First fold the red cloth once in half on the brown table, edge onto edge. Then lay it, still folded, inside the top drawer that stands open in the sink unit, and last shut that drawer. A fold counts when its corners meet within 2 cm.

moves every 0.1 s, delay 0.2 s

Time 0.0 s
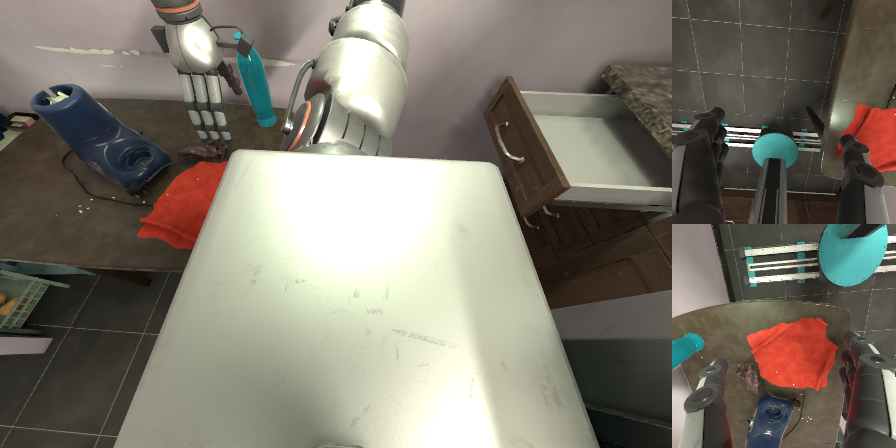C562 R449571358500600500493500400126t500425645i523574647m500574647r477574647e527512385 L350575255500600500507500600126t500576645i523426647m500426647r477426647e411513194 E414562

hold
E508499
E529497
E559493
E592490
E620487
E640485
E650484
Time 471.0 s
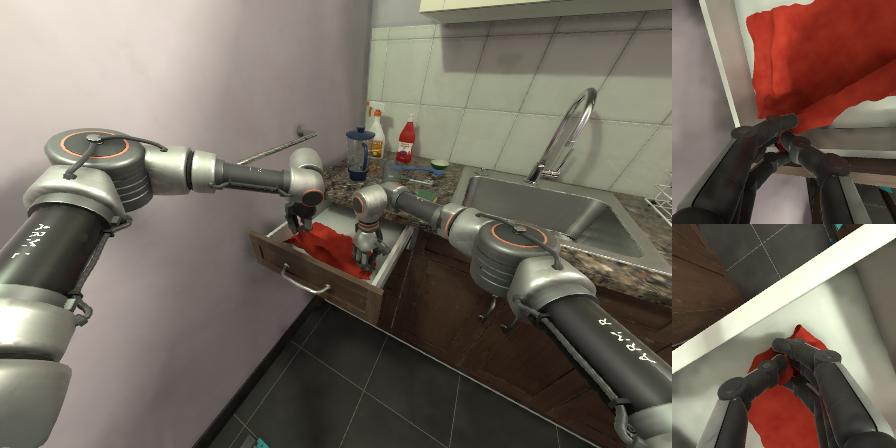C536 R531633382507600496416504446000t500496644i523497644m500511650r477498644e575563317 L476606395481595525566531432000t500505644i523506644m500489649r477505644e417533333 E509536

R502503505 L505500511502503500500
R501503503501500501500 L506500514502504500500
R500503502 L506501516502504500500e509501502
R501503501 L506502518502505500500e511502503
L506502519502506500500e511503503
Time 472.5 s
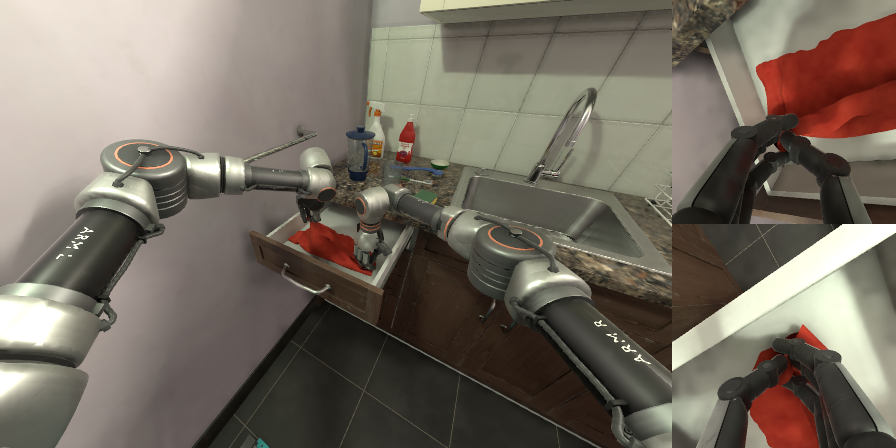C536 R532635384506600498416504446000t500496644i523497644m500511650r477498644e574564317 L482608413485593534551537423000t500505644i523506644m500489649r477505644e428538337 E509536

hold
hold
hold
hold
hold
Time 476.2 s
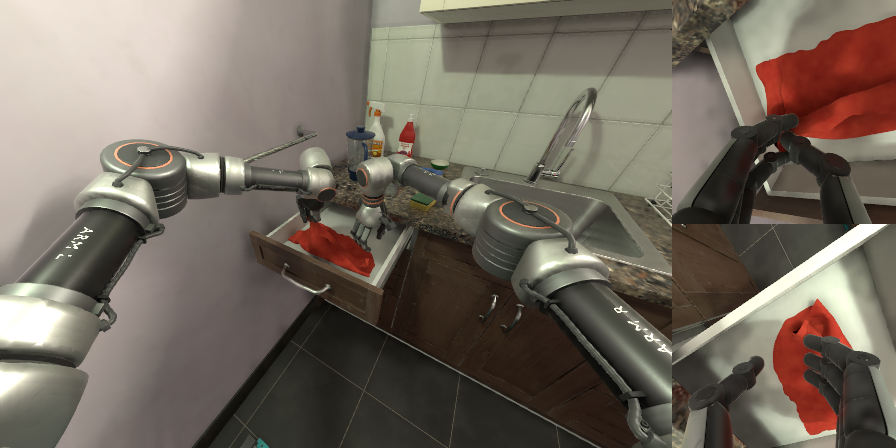C536 R533615391508600506416510447045t500468645i523530646m500530646r477530647e573553318 L482608413485593534551537423000t500505644i523506644m500489649r477505644e428538337 E509536

R495514490497484502500t500503499i500499500m500499500r500498499
R494516489496482503500t500502500i500499500m500499500r500499500
R493516489496482503500t500504499i500498500m500498500r500497499
R493516488496482503500t500500501i500499500m500499500r500500501
R494515489496483503500r500501500
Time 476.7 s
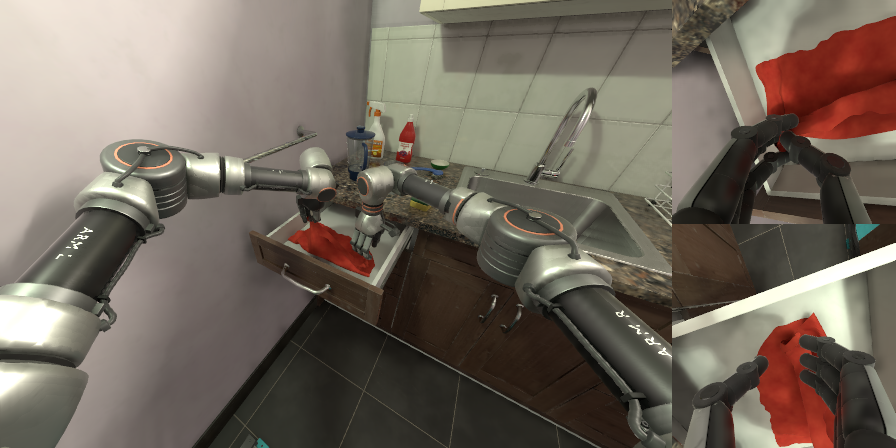C536 R531622387503600502431503427035t500473644i523526646m500526646r477525646e577557318 L482608413485593534551537423000t500505644i523506644m500489649r477505644e428538337 E509536

R496512492497486503500r500501500
R497508494498490502500
R498504497499495501500
R500501499
hold
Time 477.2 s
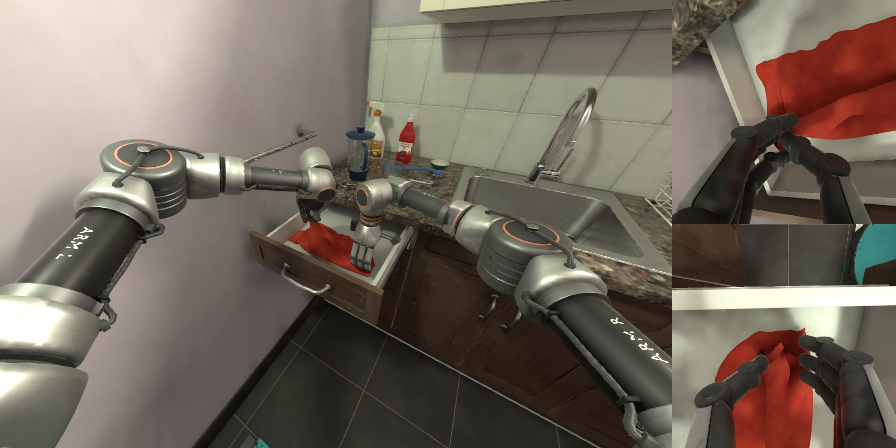C536 R528629381498600496455496411034t500473645i523525646m500525646r477525646e578562317 L482608413485593534551537423000t500505644i523506644m500489649r477505644e428537337 E509536

R500500500
hold
R500503500
R500506500
R500509500
R500511500
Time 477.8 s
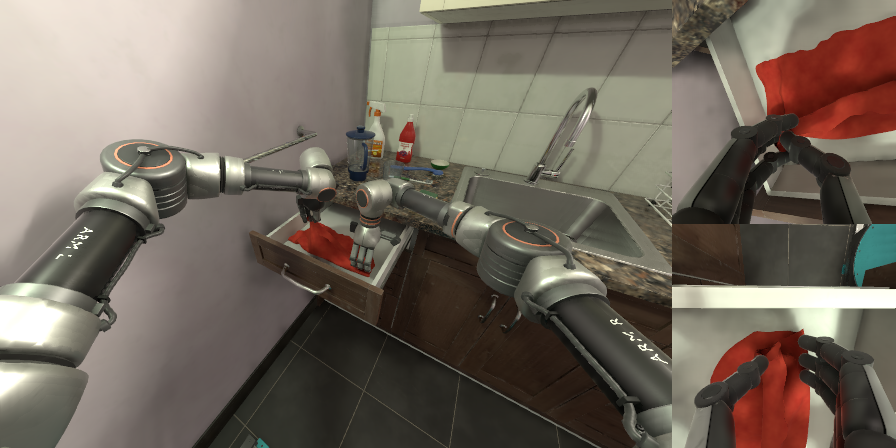C536 R528630381498600496456495411034t500473645i523525646m500525646r477525646e578563317 L482608413485593534551537423000t500505644i523506644m500489649r477505644e428538337 E509536

R500513500
R500513500
R500510500
R500507500
hold
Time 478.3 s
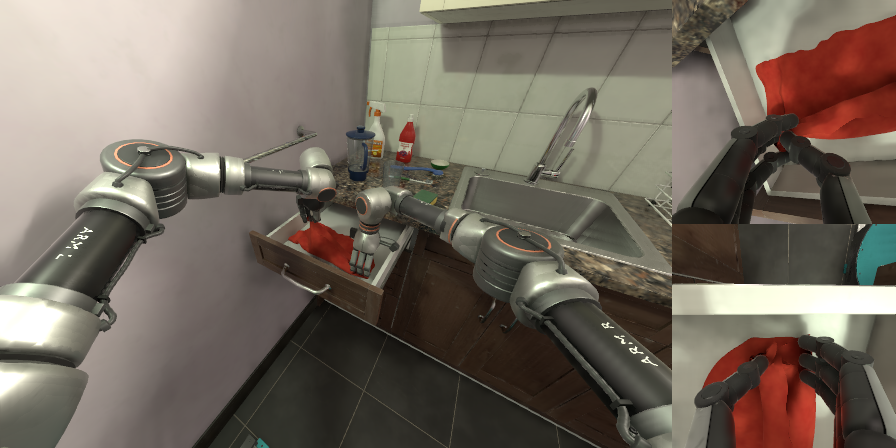C536 R528635381498600496455495411034t500473645i523525646m500525646r477525646e577566317 L482608413485593534551537423000t500505644i523506644m500489649r477505644e428537337 E509536

R500505500
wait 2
R500505499t500499500
hold
Rt500498500i500501500m500501500r500501500
R500505500t500492500i500506500m500507500r500506500
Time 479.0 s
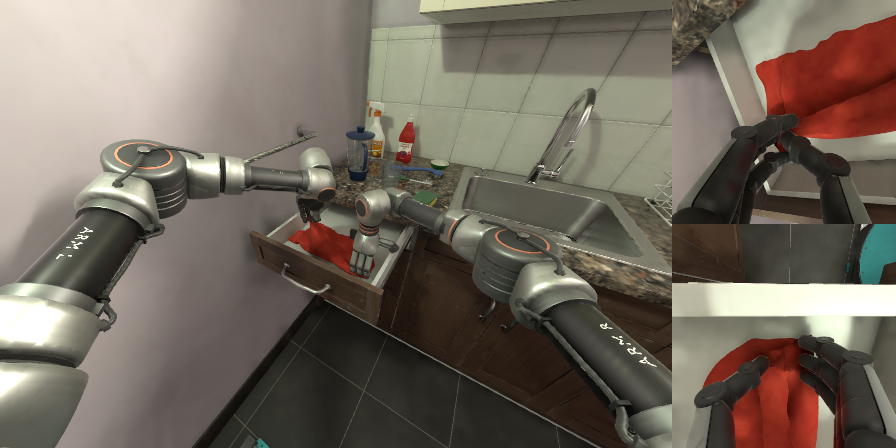C536 R528636382498600497455497411033t500474644i523525646m500525646r477525646e577566317 L482608413485593534551537423000t500505644i523506644m500489649r477505644e428538337 E509536

R501504501t500484500i500512500m500512500r500512500
R501504502t500476500i500517500m500517500r500516500
R502504503t500468499i500519500m500518500r500519500
R502504503t500466498i500517500m500517500r500517500
R502504503t500470497
R502504503t500479497
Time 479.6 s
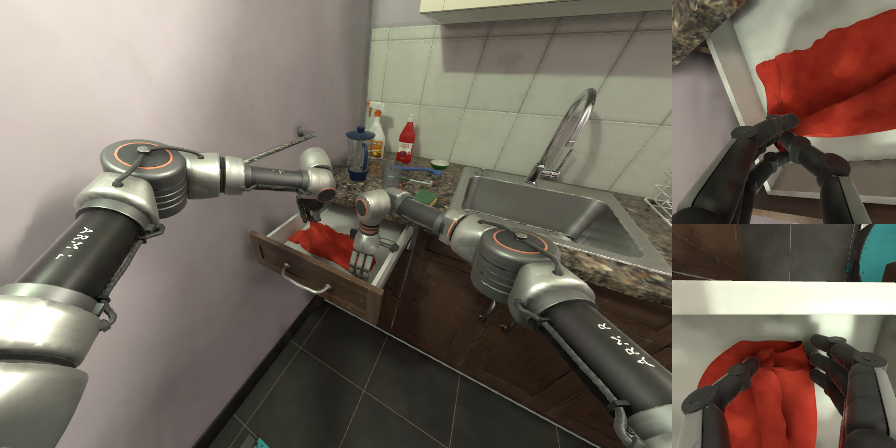C536 R528636382498600497456496410071t500454644i523543647m500543647r477543647e576566317 L482608413485593534551537423000t500505644i523506644m500489649r477505644e428538337 E509536

R503503503500500500500
R502502503t500496500
R502501503t500502501
R502501503t500507502
R502501503t500510503
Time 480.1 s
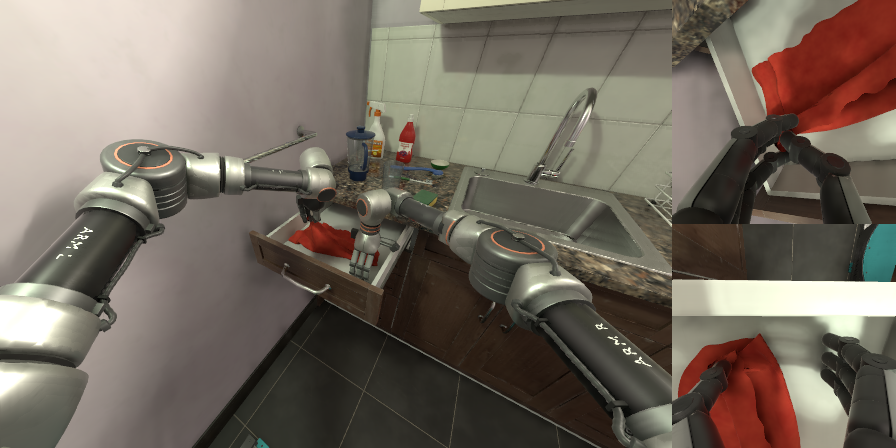C536 R529637384498600497456497410103t500430641i523551647m500551646r477551647e575566317 L482608413485593534551537423000t500505644i523506644m500489649r477505644e428537337 E509536

R501502503t500511503
R501502502t500512503
R501502502t500513502
R502503502t500513502
R501503502t500513501
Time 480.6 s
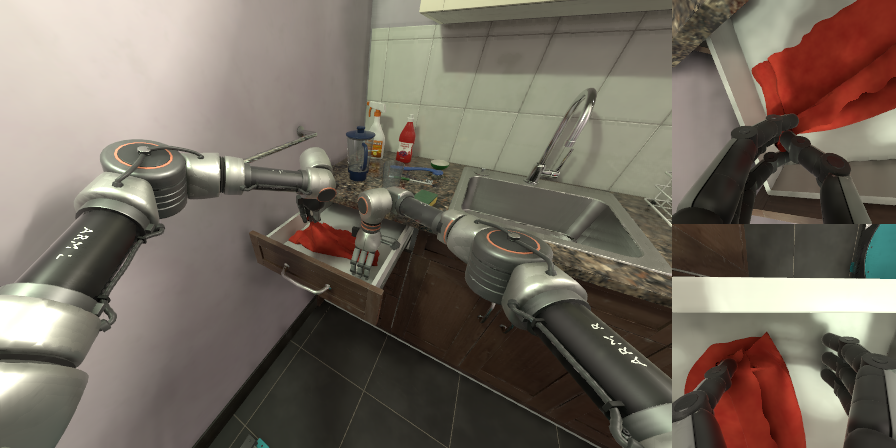C536 R530637386499600498456498410095t500438644i523551647m500551646r477551647e574566317 L482608413485593534551537423000t500505644i523506644m500489649r477505644e428538337 E509536

R501503502t500512501
R501504501t500511501
R501504500
hold
R500504500
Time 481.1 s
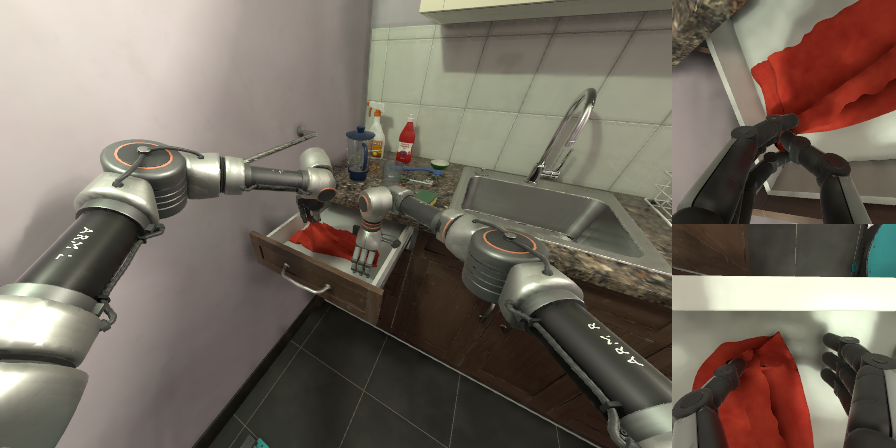C536 R530636387499600498456498410086t500447645i523551647m500551646r477551647e572566317 L482608413485593534551537423000t500505644i523506644m500489649r477505644e428538337 E509536

hold
Rt500505501 L500501501
R500504498t500504501
hold
Rt500503501
hold
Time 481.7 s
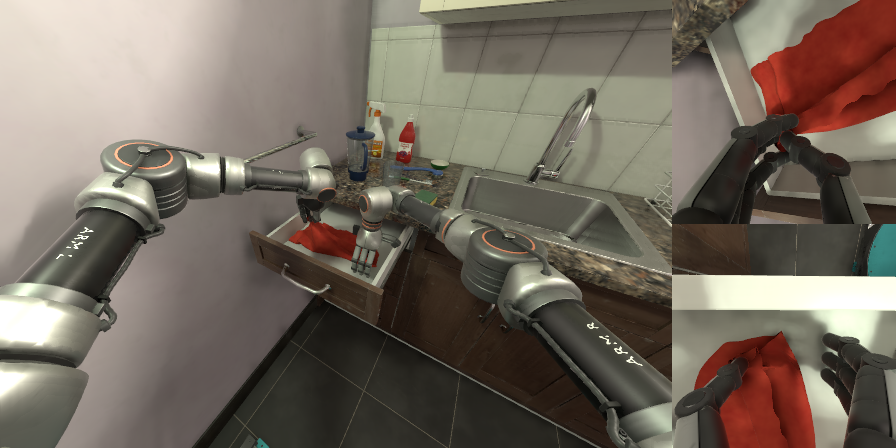C536 R530636387499600499456498410084t500449645i523551647m500551646r477551647e572566317 L482608413485593534551537423000t500505644i523506644m500489649r477505644e428538337 E509536

Rt500503500
R500503499t500503500
R500500499t500502500
R500494499
R500488499499500500500t500501500
R500487500t500499500
R500490500t500498500
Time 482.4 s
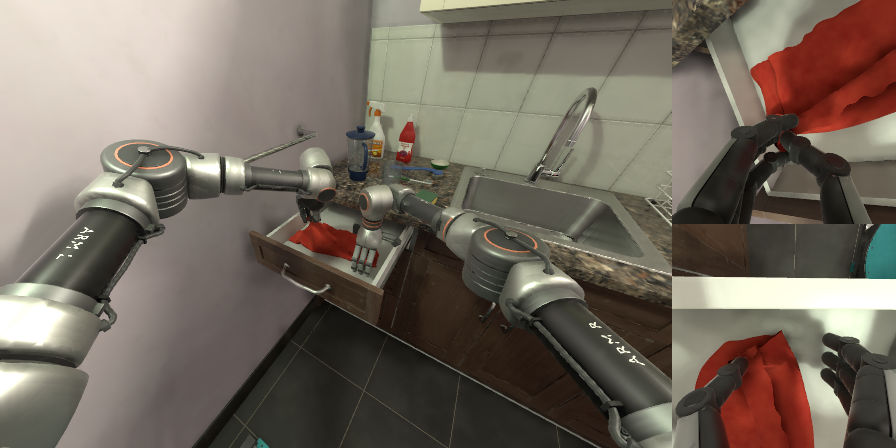C536 R530634387499600498456497410084t500450645i523551647m500551646r477551647e573565317 L482608413485593534551537423000t500505644i523506644m500489649r477505644e428538336 E509536

R500494500t500497499
hold
hold
Rt500499500
hold
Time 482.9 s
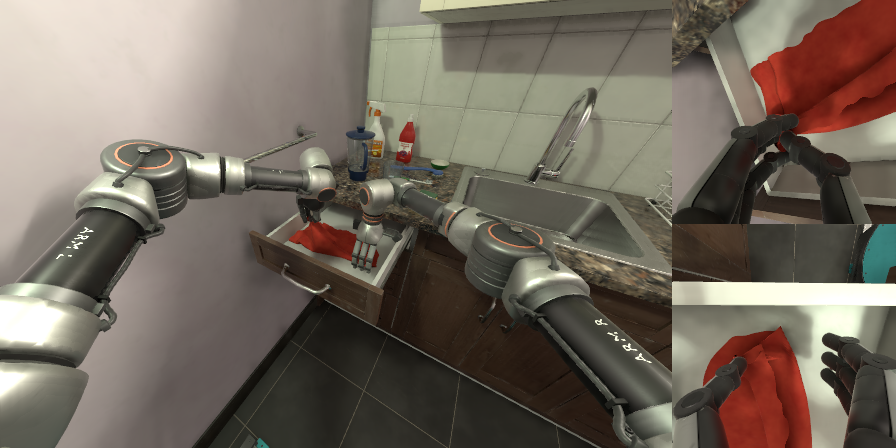C536 R530631387499600497456497410087t500447645i523551647m500551646r477551647e573563317 L482608413485593534551537423000t500505644i523506644m500489649r477505644e428538337 E509536

Rt500501500i500499500m500499500r500499500
Rt500507500i500494500m500493500r500494500
R501500501t500513500i500488500m500488500r500488500
R501499503i500488500m500488500r500488500
R501499503501500500500i500488500m500488500r500488500
R502499503502500499500t500505500i500488500m500488500r500488500
R503499504t500504500i500488500m500488500r500488500
R502499504t500508500i500489500m500490500r500489500
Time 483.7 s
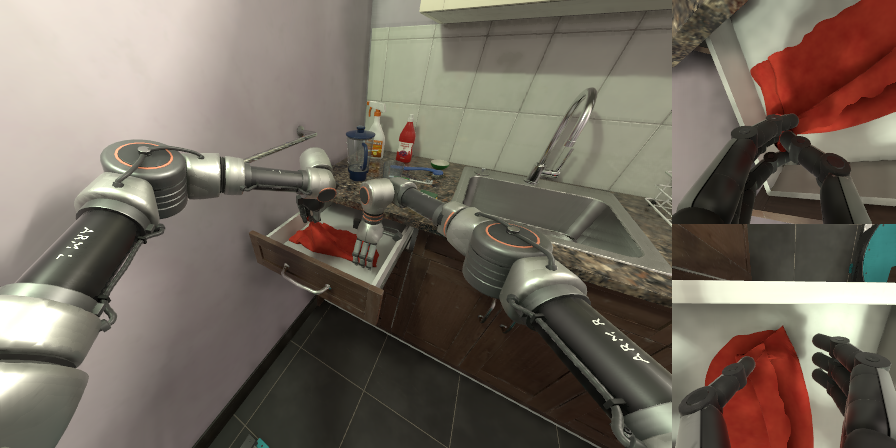C536 R531630388499600498456497410063t500458645i523539647m500539646r477539647e572563317 L482608413485593534551537423000t500505644i523506644m500489649r477505644e428538337 E509536

R501499504501500500500t500512500i500495500m500495500r500495500
R501499504502500499500t500512500i500496500m500496500r500496500
R502498504t500503500i500497500r500497500
R502498504501500499500t500510498i500492499m500492499r500492499
R501499504t500503500i500499500m500499500r500499500
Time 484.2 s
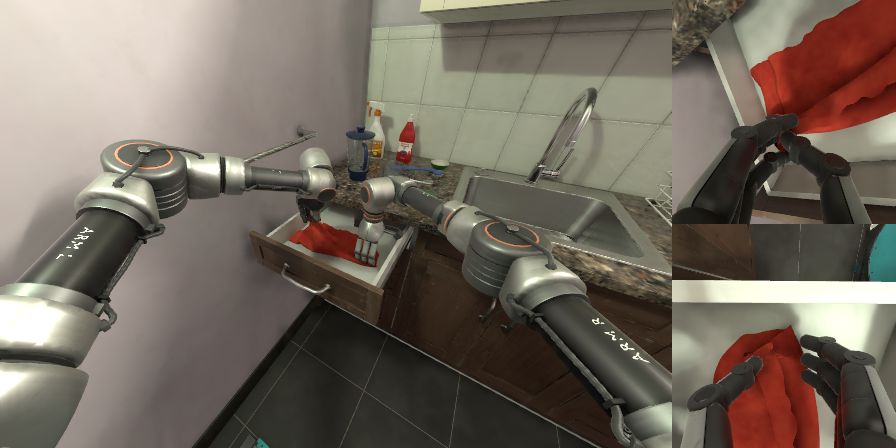C536 R532630390500600500456500410041t500468645i523527647m500527647r477526647e572563317 L482608413485593534551537423000t500505644i523506644m500489649r477505644e428538337 E509536

R501499504501500500500t500509498i500497499m500497499r500497499
R501499504502500500500t500500501i500503500m500503500r500503500
R502499503
R502499502501500499500
hold
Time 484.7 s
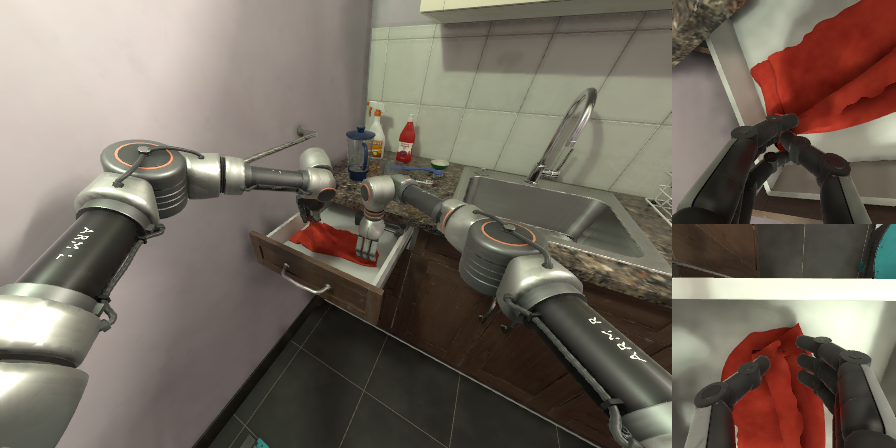C536 R533629392501600503456503410030t500475644i523523646m500523646r477523646e570562318 L482608413485593534551537423000t500505644i523506644m500489649r477505644e428538337 E509536

hold
R500501500
R500504501
R500507502
R500511502
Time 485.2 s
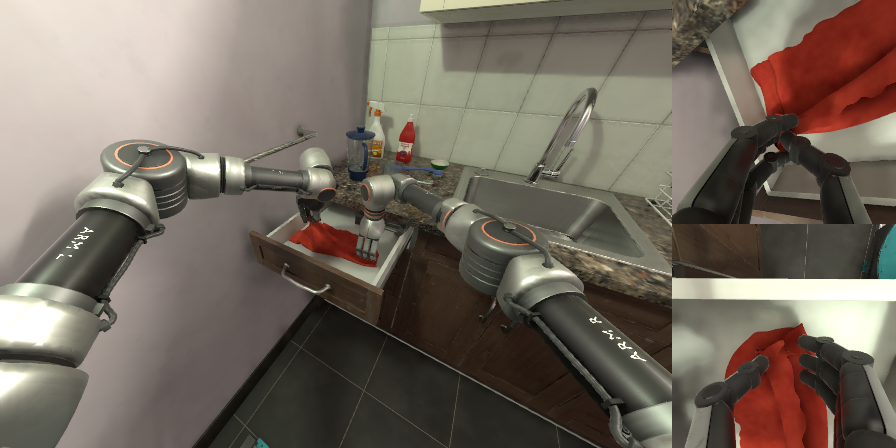C536 R533629393502600503456504410034t500473645i523525646m500525646r477524646e570562318 L482608413485593534551537423000t500505644i523506644m500489649r477505644e428538337 E509536

R499514502
R499514501
R500512501
R500509501
R500506500
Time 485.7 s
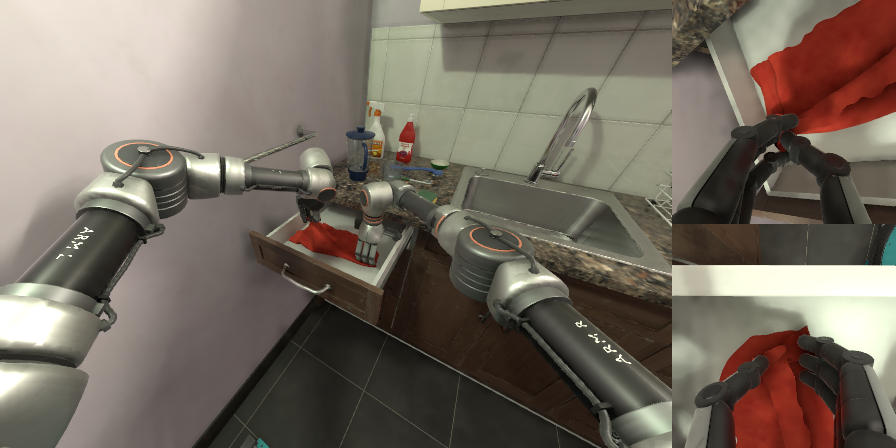C536 R533635394502600503456504410034t500473645i523525646m500525646r477524646e566566317 L482608413485593534551537423000t500505644i523506644m500489649r477505644e428538337 E509536

Rm500500501
R500505500i500501501r500501501
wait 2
Rm500501501
Rt500494500i500507501m500507501r500507501
R499506498t500486499i500515500m500514500r500515500
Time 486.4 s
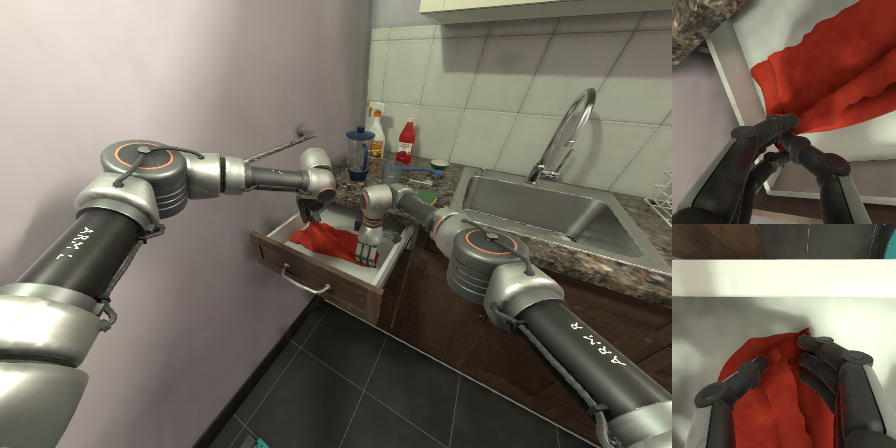C536 R533636394502600503456504410033t500473645i523524646m500524647r477524646e565566317 L482608413485593534551537423000t500505644i523506644m500489649r477505644e428538337 E509536

R499506497499500500500t500478499i500523500m500523500r500523500
R499506497t500472498i500530499m500530499r500530499
R498506497t500477499i500533497m500534497r500534497
R498506497500500500500t500488500i500528496m500529496r500529496
R498505497500500500500t500497500i500520496m500520496r500521496
R499504497t500501501i500509498m500510498r500510498
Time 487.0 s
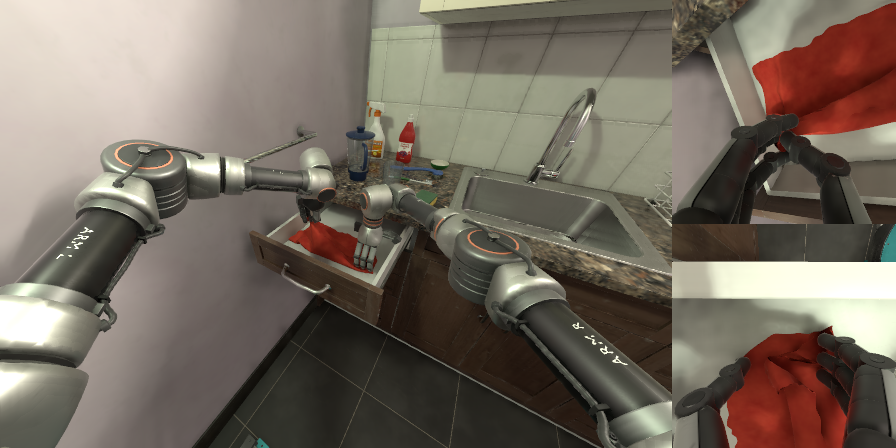C536 R532636393501600502456502410084t500449644i523551646m500551646r477550646e566566317 L482608413485593534551537423000t500505644i523506644m500489649r477505644e428538337 E509536

R499502497i500501501m500501500r500502500
R498501497500500500500i500496502m500496502r500496502
R498501497i500492503m500492503r500492503
R498502497i500490503m500489503r500490503
R499502497i500488503m500487503r500489503
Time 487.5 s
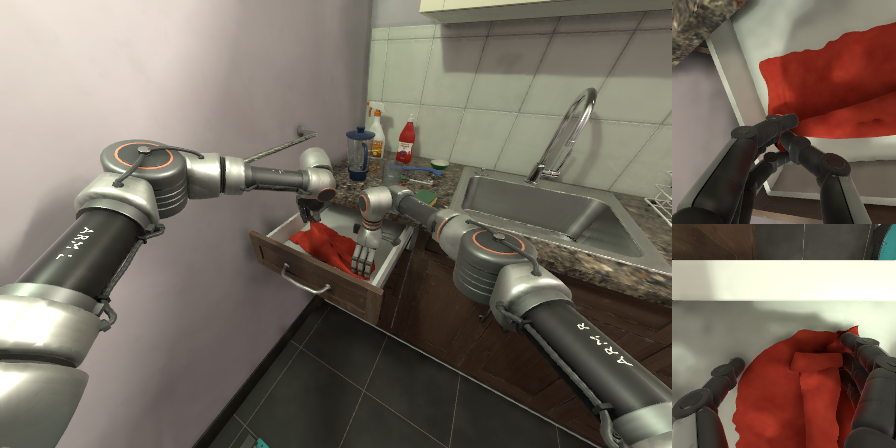C536 R532637391500600502455502411105t500445645i523568644m500567643r477567644e569567317 L482608413485593534551537423000t500505644i523506644m500489649r477505644e428538337 E509536

R499503497500500500500i500488502m500487502r500489502
R499504498i500488502m500488502r500489501
R499504498500500500500i500489501m500490501r500490501
R500504499t500495500i500494501m500494501r500495501
R500504499t500499499m500498500
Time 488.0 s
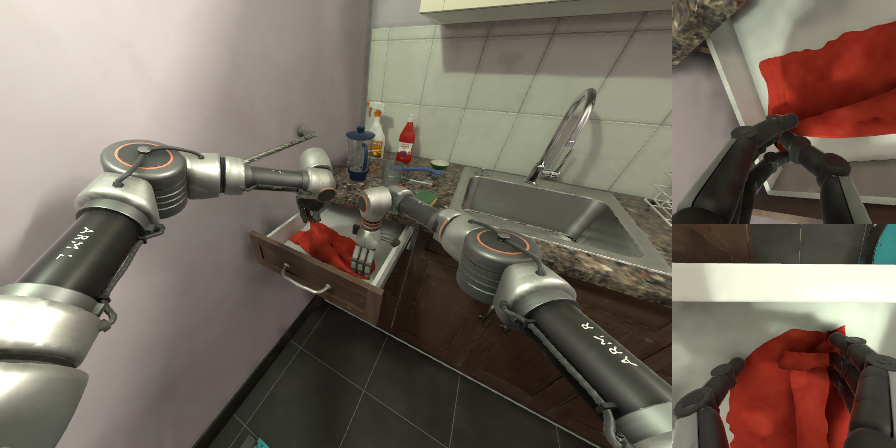C536 R531637389500600500456500410092t500445645i523556646m500555646r477555646e570567317 L482608413485593534551537423000t500505644i523506644m500489649r477505644e428538337 E509536

R499504498500500499500t500499500m500498500r500498500
R499504498t500511500i500493500m500493500r500493500
Rt500521500i500488500m500488500r500488500
Rt500517500i500490500m500490500r500490500
R500504500t500509500i500493500r500493500
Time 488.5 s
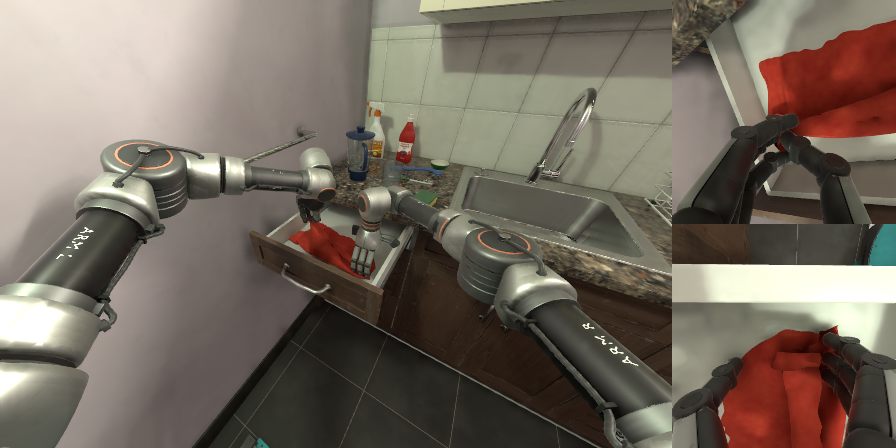C536 R530637388499600499455499410085t500446645i523550647m500549646r477549646e571566317 L482608413485593534551537423000t500505644i523506644m500489649r477505644e428538337 E509536

Rt500502500i500496500r500496500
Rt500499500
Rt500501500i500495500m500495500r500495500
Rt500500499
R501502501
R501499501i500497500
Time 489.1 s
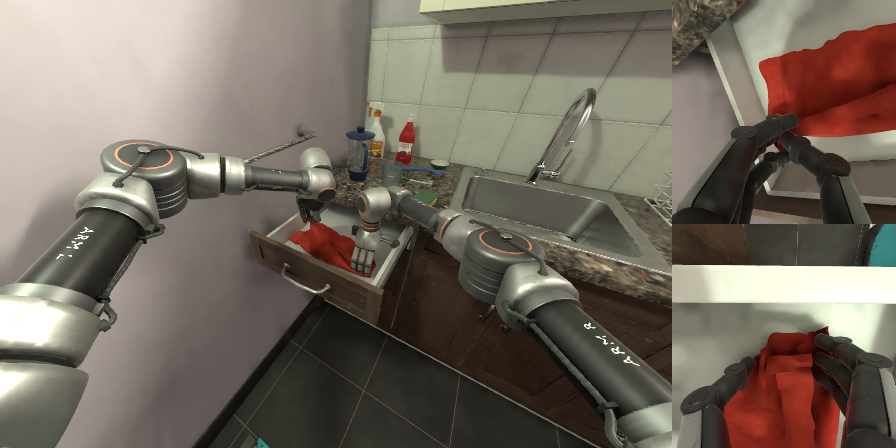C536 R530637388500600499456499410066t500458645i523542646m500542646r477541646e571566317 L482608413485593534551537423000t500505644i523506644m500489649r477505644e428538337 E509536

R500493501i500497500m500497500r500497500
R499485500t500499500i500503500m500504500r500504500
R500483500t500493500i500509500m500510500r500510500
R500487500t500488500i500514500m500515500r500515500
R500493500
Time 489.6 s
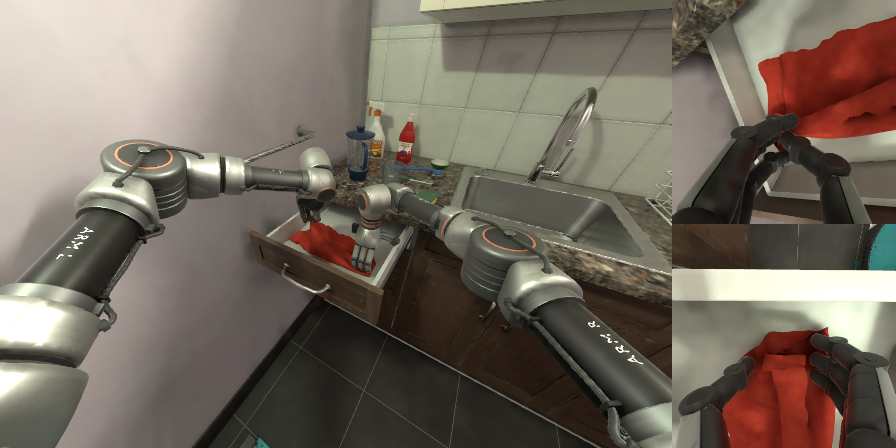C536 R530632388500600500456500410064t500458644i523539646m500539646r477539646e572563317 L482608413485593534551537423000t500505644i523506644m500489649r477505644e428538336 E509536

R500497500i500507500m500507500
Rt500496500r500503500
hold
hold
R499500499t500510500i500494500m500494500r500494500
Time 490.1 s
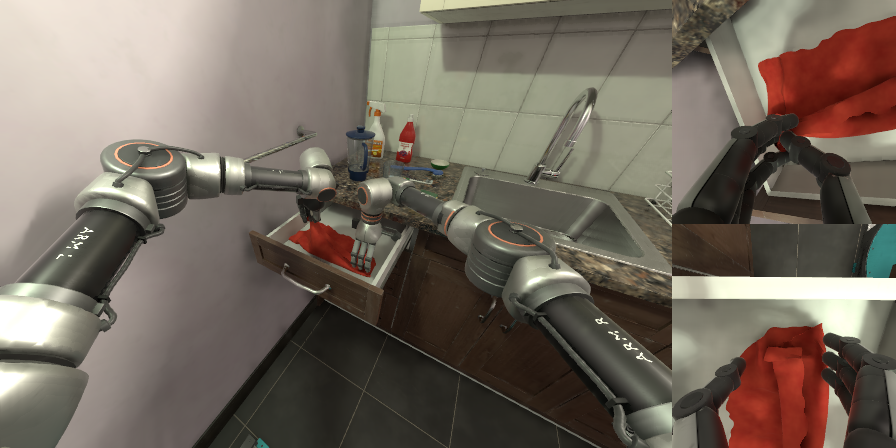C536 R530630388500600500456500410088t500446645i523552647m500552647r477552646e573562318 L482608413485593534551537423000t500505644i523506644m500489649r477505644e428538337 E509536

R498500498500501500500t500515500i500488500m500488500r500488500
R498500496500502500500t500513500i500488500m500488500r500488500
R497500495500503500500i500488500m500488500r500488500
R496499495500503500500i500488500m500488500r500488500
R496499494500503500500t500503500i500488500m500488500r500488500
R496500494500503500500t500506500i500488500m500488500r500488500
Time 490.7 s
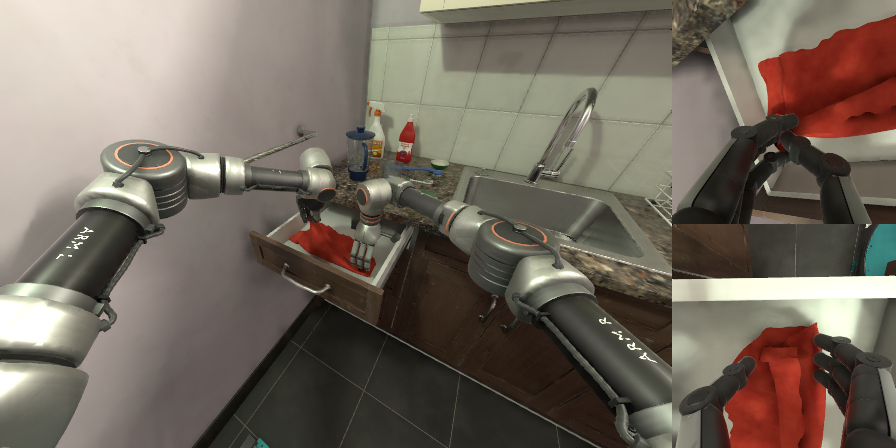C536 R529630386500600500452500412062t500459645i523539647m500539647r477539647e575562317 L482608413485593534551537423000t500505644i523506644m500489649r477505644e428538337 E509536

R496500494500503500500t500511500i500488500m500488500r500488500
R496500494500503500500t500512500i500488500m500488500r500488500
R496500495500503500500t500512500i500488500m500488500r500488500
R496500495500503501500t500512500i500495500m500495500r500495500
R496499494500503501500t500512500i500495500m500495500r500495500
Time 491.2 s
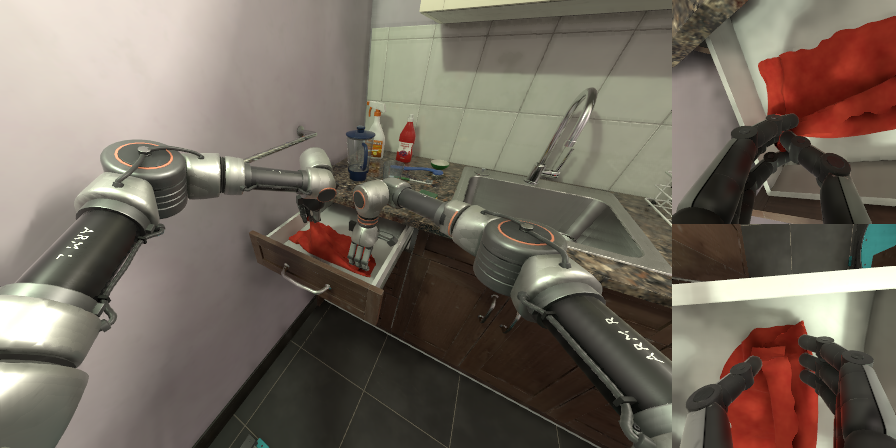C536 R526629383500600500447500415035t500469645i523522647m500522647r477522647e577562317 L482608413485593534551537423000t500505644i523506644m500489649r477505644e428538337 E509536

R496499494500503500500t500506500i500499500m500499500r500499500
R496499494500503500500t500505498i500494499m500494499r500494499
R496500494499503500500t500502500i500498500m500498500r500498500
R496500494499503500500t500502500
R496500494500503500500t500511496i500496498m500495498r500496498
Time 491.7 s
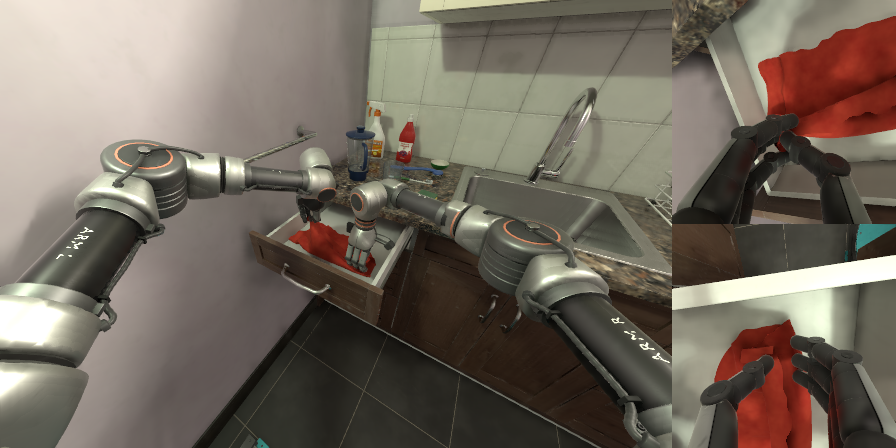C536 R524629380500600501443500418019t500480645i523516647m500516647r477516647e579561317 L482608413485593534551537423000t500505644i523506644m500489649r477505644e428538337 E509536

R497500495500503500500t500501500i500500501m500500501r500500501
R497500495500503500500t500501500i500499500m500499500r500499500
R496500495500503500500t500506498i500496499m500496499r500496499
R497500496t500498501i500500499m500501500r500500499
R498500497500501500500t500505499i500497499m500498499r500497499
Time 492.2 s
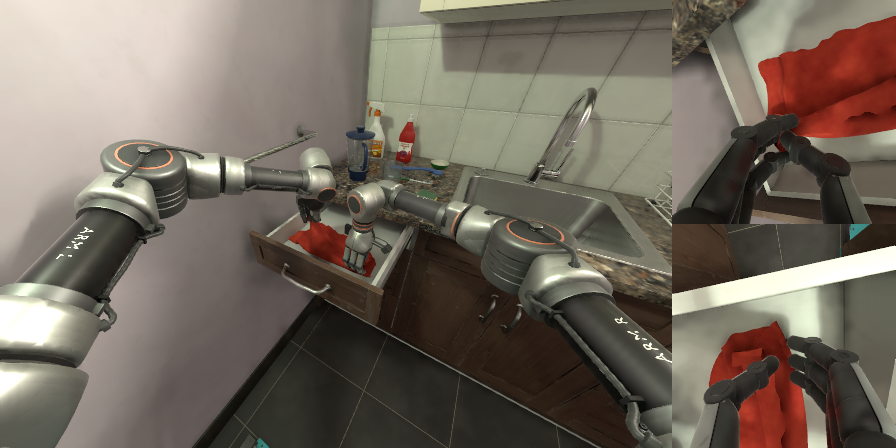C536 R522629377500600500438500422011t500484644i523513647m500513647r477513647e580561317 L482608413485593534551537423000t500505644i523506644m500489649r477505644e428538337 E509536

R499500498t500497502i500503501m500503501r500503501
hold
hold
R503505505499500500500
R505511509m500501500
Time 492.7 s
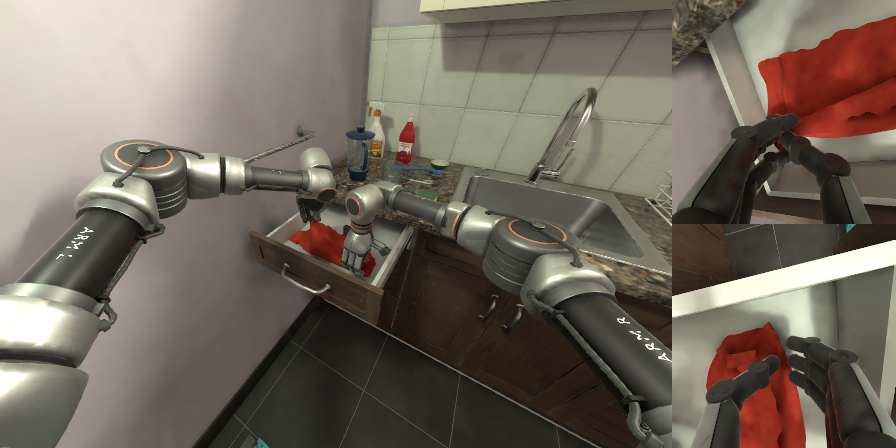C536 R521629375500600500437500422009t500486644i523512646m500512646r477512646e580561317 L482608413485593534551537423000t500505644i523506644m500489649r477505644e428538337 E509536

R505514508499500501500
R505513506499500502500
R503511503
R501508501499500501500
R499506500
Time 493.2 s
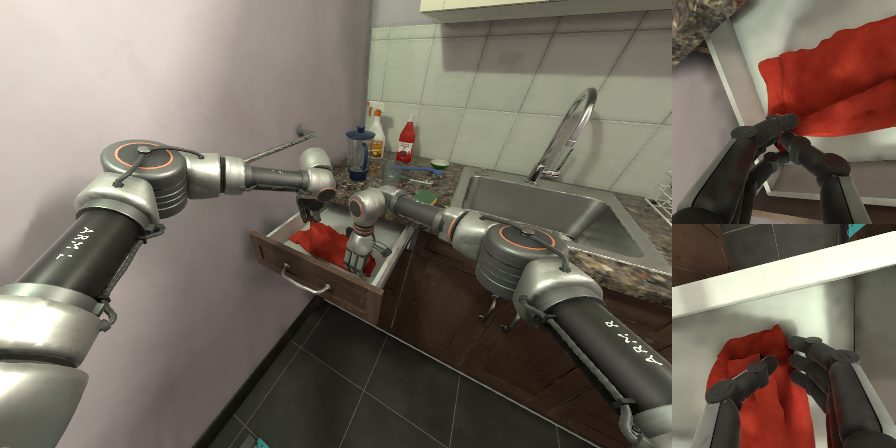C536 R524635379498600498437497423012t500484645i523513646m500514647r477514646e578565317 L482608413485593534551537423000t500505644i523506644m500489649r477505644e428538337 E509536

R499505500
hold
hold
hold
R501503501t500496501i500504500m500504500r500504500
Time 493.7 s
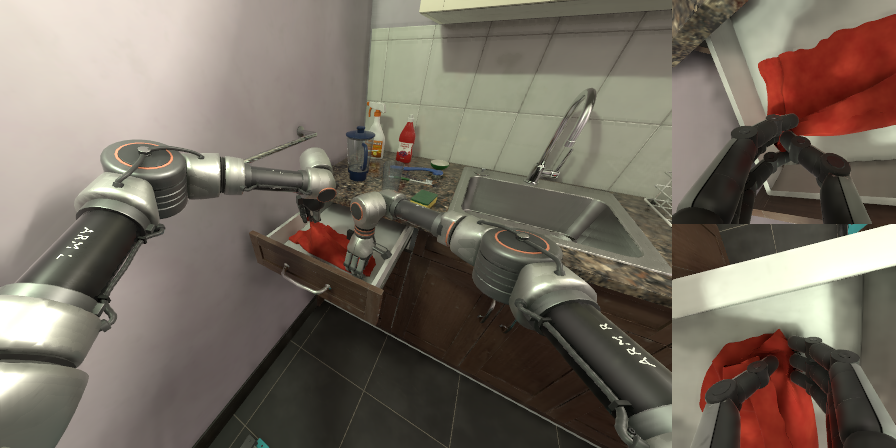C536 R524637379498600498437497423012t500485644i523513646m500514647r477514646e577566317 L482608413485593534551537423000t500505644i523506644m500489649r477505644e428538337 E509536

R502503502t500489501i500510500m500509500r500510500
R502503503t500480501i500515500m500514500r500515500
R502503503t500476501i500513500m500513500r500514500
R502503502t500477500i500509500r500511500
R503504502t500481500r500505500
R503504503r500501500
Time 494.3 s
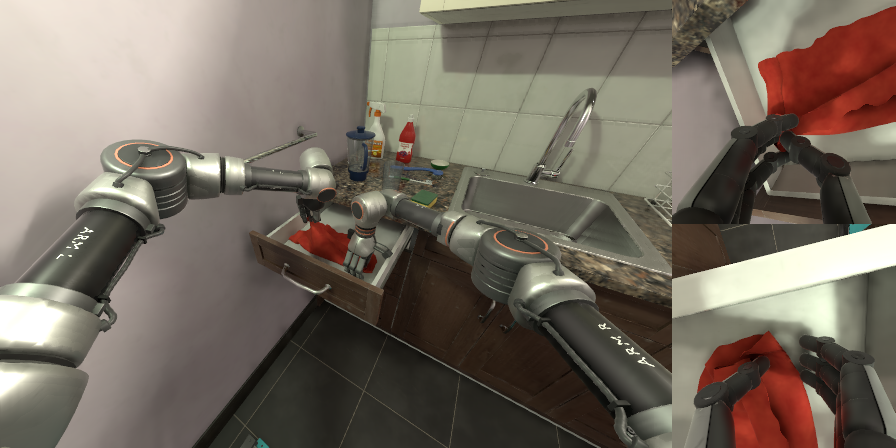C536 R525636380498600498437497422041t500469644i523528646m500528647r477529646e577566317 L482608413485593534551537423000t500505644i523506644m500489649r477505644e428538337 E509536

R503503503
R503503503500500500500t500495501
R503503503t500498501
Rt500501502
R502503502t500503502
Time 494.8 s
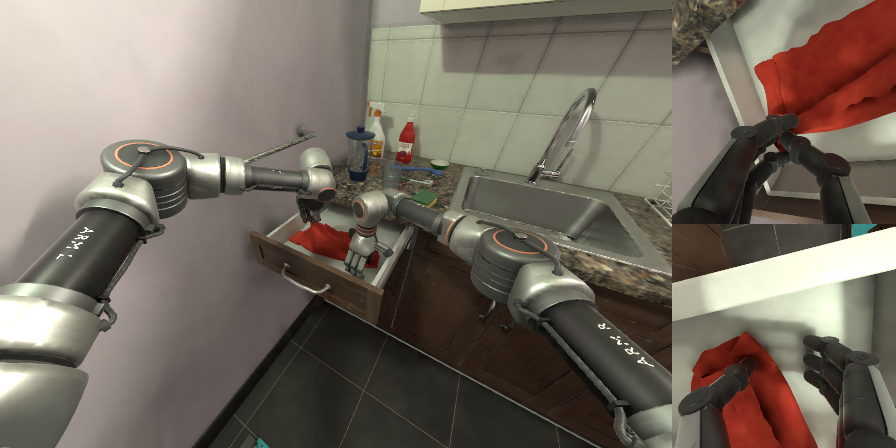C536 R526637382498600499437498423053t500459644i523530646m500530647r477530646e576566317 L482608413485593534551537423000t500505644i523506644m500489649r477505644e428538337 E509536

Rt500504502
Rt500504501
R500504500499500500500t500505501
Rt500506500
Rt500506500
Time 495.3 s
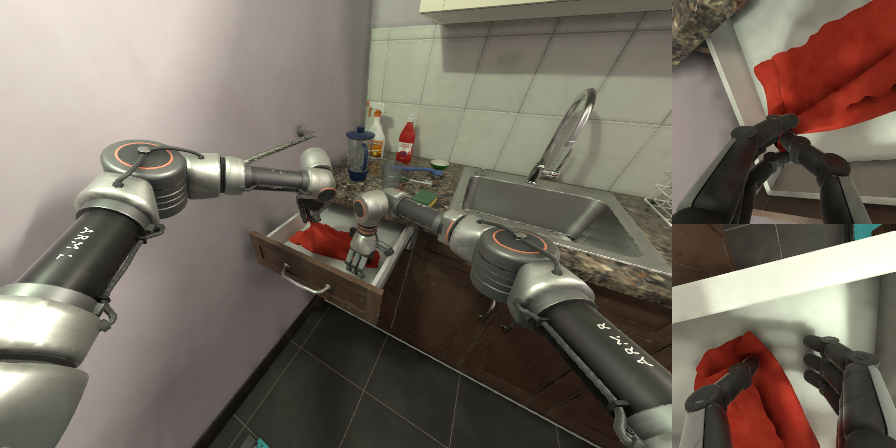C536 R526636382499600499437498422049t500463646i523530646m500530647r477530646e576566317 L482608413485593534551537423000t500505644i523506644m500489649r477505644e428538337 E509536

Rt500507500
hold
Rt500506500
Rt500506499
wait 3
Rt500502500
R499503498t500506500i500495500m500495500r500495500
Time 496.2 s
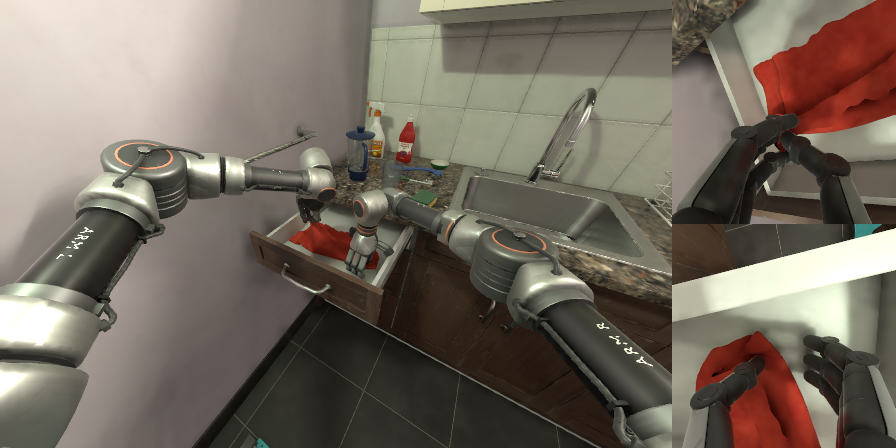C536 R526637382499600499437498422042t500470645i523530646m500530647r477530646e576566317 L482608413485593534551537423000t500505644i523506644m500489649r477505644e428538337 E509536

R498503497t500505500
R496503495m500495500
R494503493498500501500i500495500m500496500r500496500
R493503493t500505499i500498500r500498500
R493503493t500501500r500499500
R493503493499500501500t500504500i500498500m500498500r500498500
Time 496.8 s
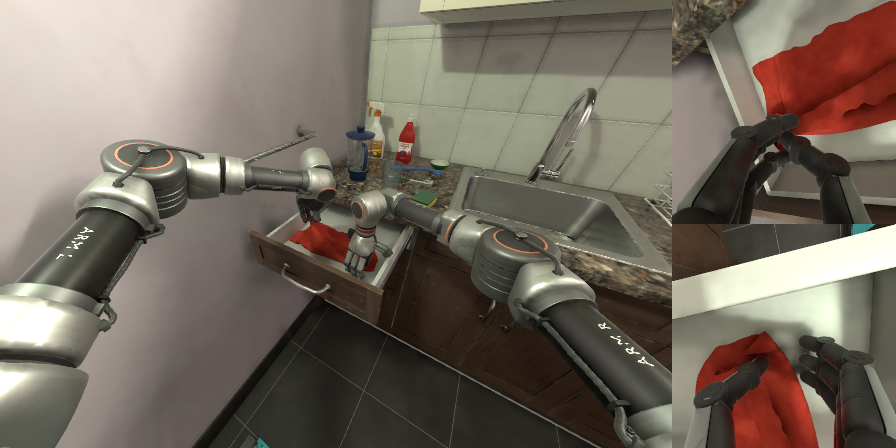C536 R524636380498600498437497423032t500474645i523524646m500524647r477524646e576566317 L482608413485593534551537423000t500505644i523506644m500489649r477505644e428538337 E509536

R494503493t500510498i500494499m500494499r500494499
R494503493498500501500t500500501i500499500m500499500r500499500
R495503495498500501500t500504499i500497499m500497499r500497499
R496502497t500505499i500496499m500496499r500496499
R498503498t500504500i500497500m500497500r500497500
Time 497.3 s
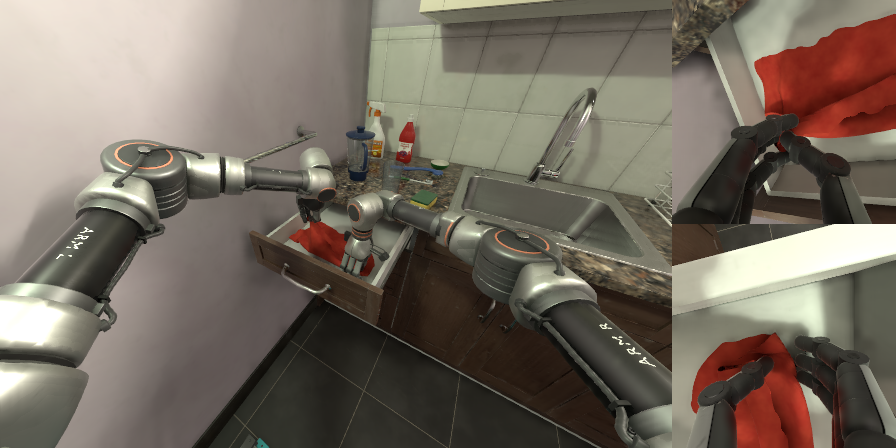C536 R521637377498600497437496423022t500480643i523520646m500520646r477521646e577566317 L482608413485593534551537423000t500505644i523506644m500489649r477505644e428538337 E509536

R499500499t500501500i500499500m500499500r500499500
R500494499500500500500t500499501m500500501r500500501
R500488500501500499500t500498501
R501482501502500498500t500498501
R502480502502500498500i500500501
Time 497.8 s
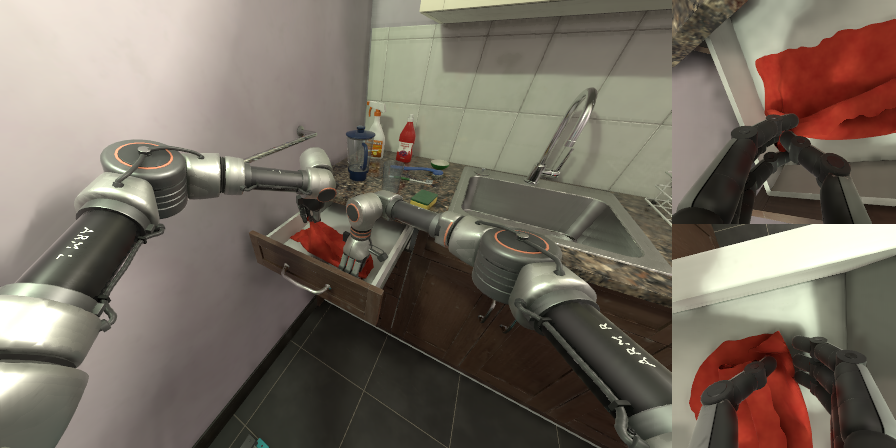C536 R521636376497600496437495423018t500482643i523518646m500518646r477519646e577566317 L482608413485593534551537423000t500505644i523506644m500489649r477505644e428538336 E509536

R502482504502500499500t500494501i500504501m500505500r500504500
R502487504
hold
R501499501
hold
